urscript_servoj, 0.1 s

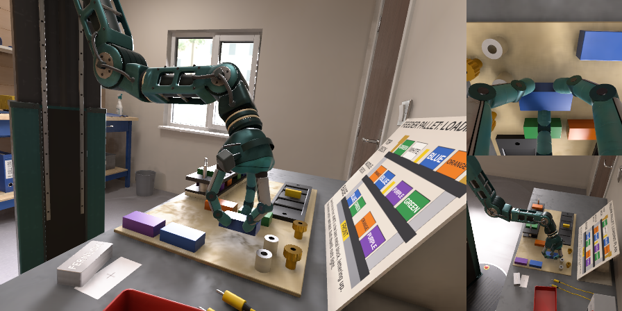R joints -22 20 73 -21 -58 -146, 535 148 51, 0 0 -100, -99 11 0, 36, tips 0 -22 151, 19 11 151, -30 17 153. Torso joints 827. Base. Camera 799 -158 235, -69 71 -17, 70 71 10
servoj([-0.3838, 0.3511, 1.2753, -0.3646, -1.0192, -2.5493])
rq_move(193)
set_thumb([0.000, -0.022, 0.151])
set_index([0.019, 0.011, 0.151])
set_middle([-0.030, 0.017, 0.153])
set_torso([0.827])
set_base([0.000, 0.000, 0.0000])

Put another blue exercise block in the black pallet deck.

servoj([-0.4844, 0.3004, 1.4242, -0.4051, -1.1481, -2.4867])
rq_move(219)
set_thumb([0.000, -0.016, 0.148])
set_index([0.010, 0.006, 0.146])
set_middle([-0.011, 0.006, 0.145])
set_base([0.000, 0.000, -0.0001])
